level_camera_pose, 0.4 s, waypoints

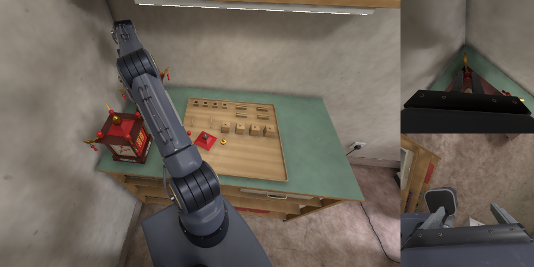R 545 375 -307, 0 100 0, 47 0 -88, 110. L -322 507 763, -18 92 36, 89 -1 45, 18. Base. Head 62 55. Camera 723, 0 82 57, 100 0 0
R636594173500600500547500412110 L419627441482592536589499545018 B500500500 E500500

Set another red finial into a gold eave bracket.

R637594173 L419628441482591536589500545000 B500500499
